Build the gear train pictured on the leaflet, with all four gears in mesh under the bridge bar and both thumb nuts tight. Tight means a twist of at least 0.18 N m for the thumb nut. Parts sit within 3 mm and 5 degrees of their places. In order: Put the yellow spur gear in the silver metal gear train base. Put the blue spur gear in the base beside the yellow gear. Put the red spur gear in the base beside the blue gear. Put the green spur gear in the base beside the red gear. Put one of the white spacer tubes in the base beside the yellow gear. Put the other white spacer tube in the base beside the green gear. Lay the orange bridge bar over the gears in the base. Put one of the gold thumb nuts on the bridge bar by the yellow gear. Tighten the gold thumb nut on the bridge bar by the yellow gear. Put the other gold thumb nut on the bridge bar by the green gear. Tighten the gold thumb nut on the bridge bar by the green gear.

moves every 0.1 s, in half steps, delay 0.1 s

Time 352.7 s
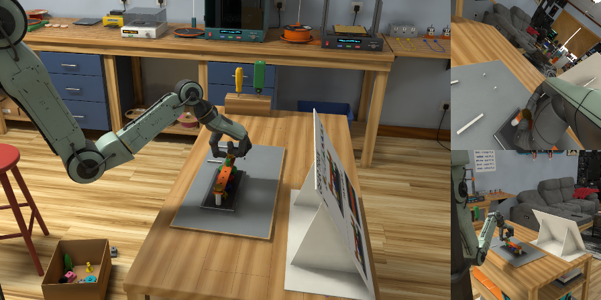C528 R510666554501600500600499508012t525534628i523577630m508554584r487551574e411645510

Rt486501500i512497500
Rt485504500i513495500
Rt490505500i507494500
Rt498506499i501494499
Rt504507499i497493498
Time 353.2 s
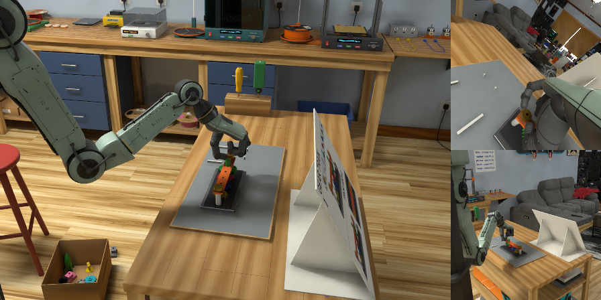C528 R510666554501600500600499508009t510536629i537575630m508554584r487551574e411645510

Rt506508499i496493498
Rt505504500
Rt505503499i496496498
Rt506502498i495497498
Rt507502498i494497498
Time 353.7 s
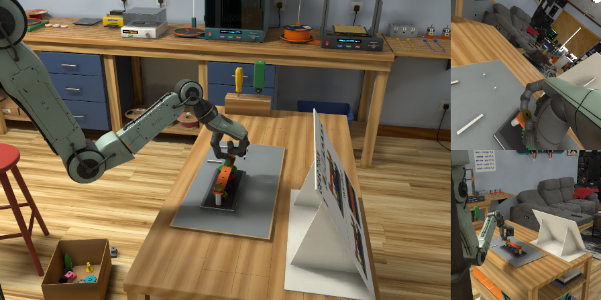C528 R510666554501600500600499508002t511540629i535570630m508554584r487551574e411645510

Rt509502498i494497497
Rt509503498i494497497
Rt509504498i494496498
Rt508504498
hold
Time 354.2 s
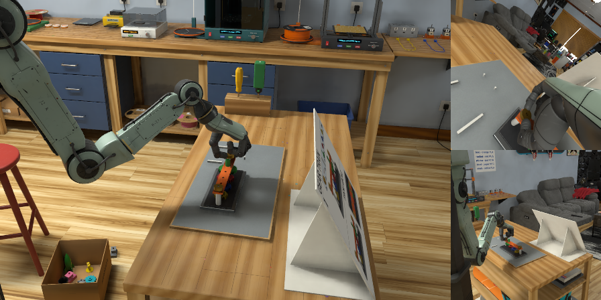C528 R510666554501600500600499508008t520537629i527575630m508554584r487551574e411645510

Rt504499499i499501499
Rt503497499i499504499
Rt501497499
Rt495499500i504502500
Rt488501500i510499500
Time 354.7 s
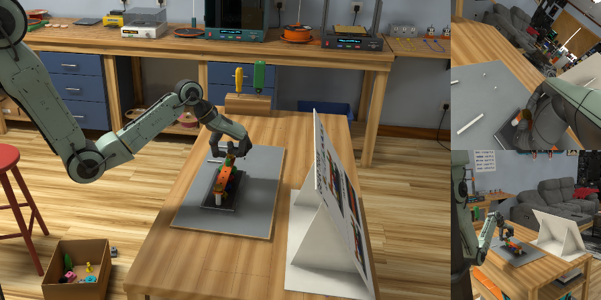C528 R510666554501600500600499508013t525534628i523578630m508554584r487551574e411645510

Rt485503500i514496500
Rt488504500i510494500
Rt495505500i504494500
Rt502507500i498493499
Rt505508499i495493498
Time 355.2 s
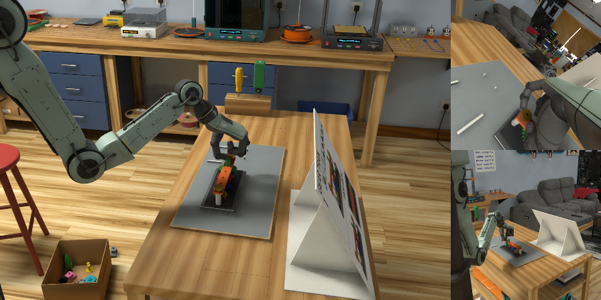C528 R510666554501600500600499508005t508538628i538572630m508554584r487551574e411645510

Rt506505499
Ri496496498
Rt506503499i496496498
Rt507502499i495497498
Rt508502498i494497498
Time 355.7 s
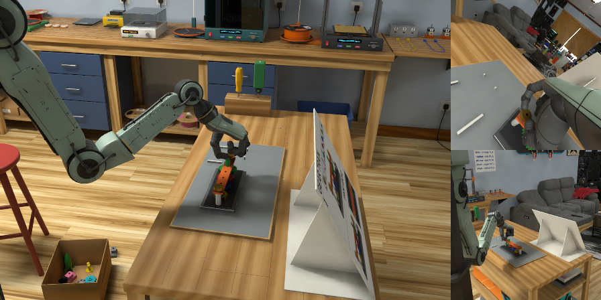C528 R510666554501600500600499508003t512540629i534571630m508554584r487551574e411645510

Rt509503498i494497498
Rt509504497i494496497
Rt508504497i495495497
Rt507505497
Rt504499500i499500500
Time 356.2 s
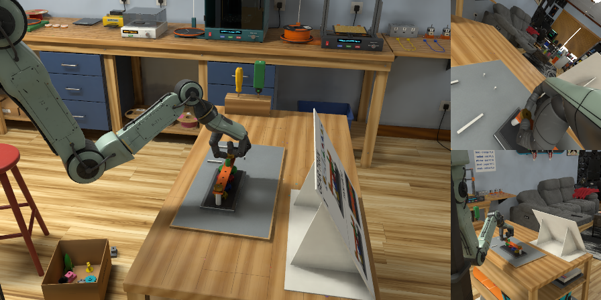C528 R510666554501600500600499508008t522536629i524575631m508554584r487551574e411645510

Rt503498500i500503500
Rt502497499i500504499
Rt498498499i502503499
Rt491500500i508500500
Rt485502500i512497500
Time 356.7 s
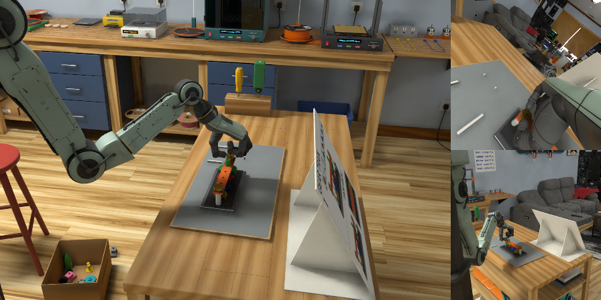C528 R510666554501600500600499508014t524533628i525579630m508554584r487551574e411645510

Rt486504500i512495500
Rt492505500i506494500
Rt499506499i500493499
Rt504508499i496492498
Rt505507499i496493498
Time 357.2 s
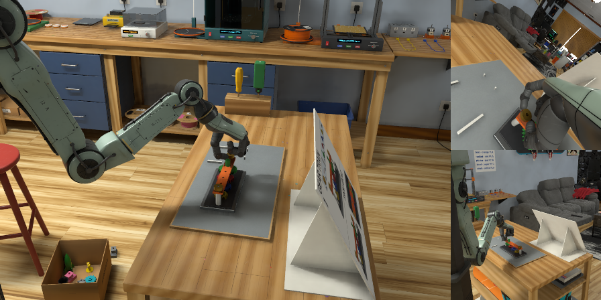C528 R510666554501600500600499508003t509540628i537571630m508554584r487551574e411645510

Rt505504499i496495498
Rt506503499i496496498
Rt507502499i495497498
Rt508502498i494497497
Rt509503498i494497497
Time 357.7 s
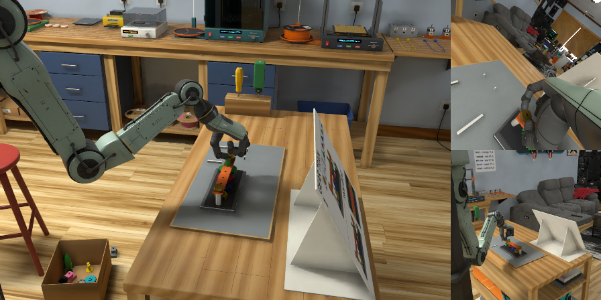C528 R510666554501600500600499508004t513539629i533571631m508554584r487551574e411645510

Rt509504498i494496498
Rt509504498i495496498
Rt508505498i496495498
hold
Rt503499499i499501499
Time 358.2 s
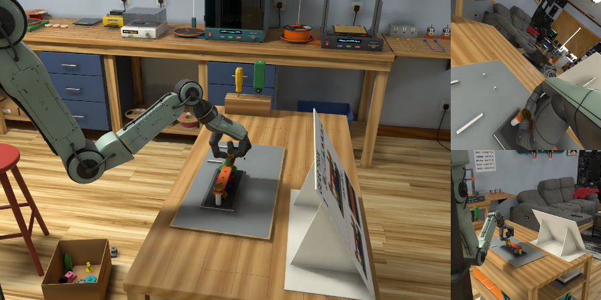C528 R510666554501600500600499508009t523536629i524575631m508554584r487551574e411645510

Rt502498499i499504499
Rt500498499i500504499
Rt494499500i505502500
Rt488501500i511498500
Rt486503500i514495500
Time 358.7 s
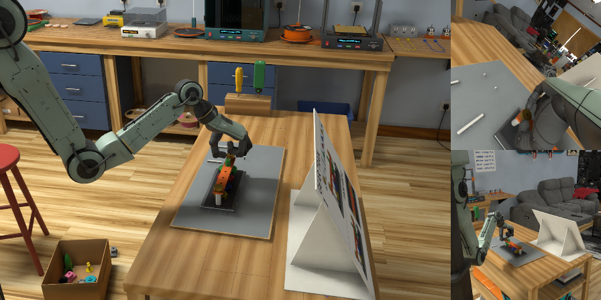C528 R510666554501600500600499508014t520533629i527579630m508554584r487551574e411645510

Rt490504500i509494500
Rt497506500i503494500
Rt502507499i497493498
Rt505508499i496492498
Rt505505499i496494498
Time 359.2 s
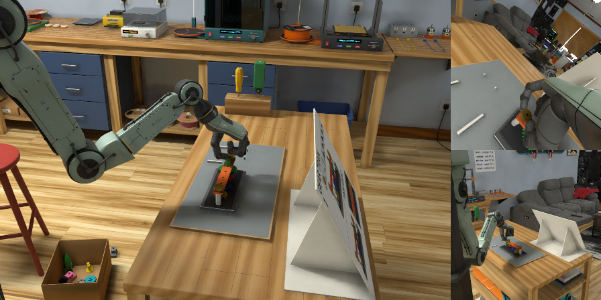C528 R510666554501600500600499508003t509540629i537571630m508554584r487551574e411645510

Rt505504499i496496498
Rt506503498i495497497
Rt507502498i494497497
Rt509502498i494497498
Rt510503498i494497498
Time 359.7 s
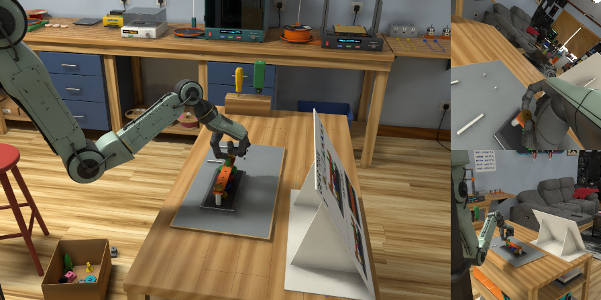C528 R510666554501600500600499508005t513538629i532572630m508554584r487551574e411645510

Rt509504498i494496498
Rt508505497i495495497
Rt507505497
Rt504499499i499500499
Rt503498500i500503500
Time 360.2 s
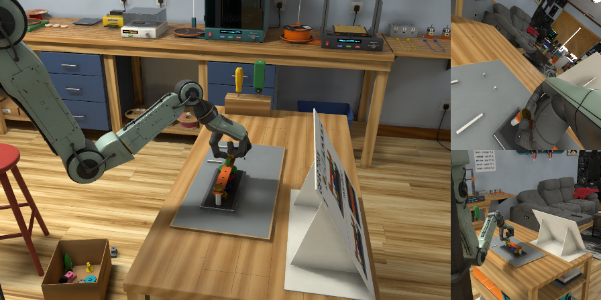C528 R510666554501600500600499508009t524536629i524575630m508554584r487551574e411645510

Rt501498500i500504500
Rt497499500i503502500
Rt490500499i509499499
Rt485502500i513496500
Rt486504500i511495500
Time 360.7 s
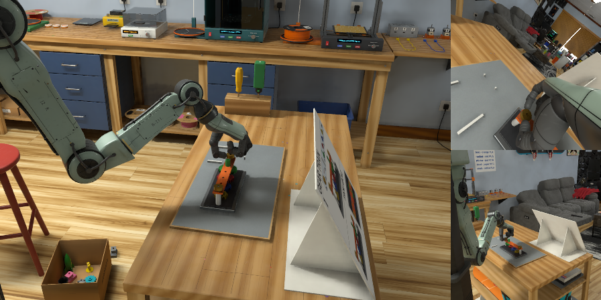C528 R510666554501600500600499508013t518534629i530578630m508554584r487551574e411645510

Rt494505500i505494500
Rt501507499i499493499
Rt505508498i496492498
Rt506506499i496494498
Ri496495498
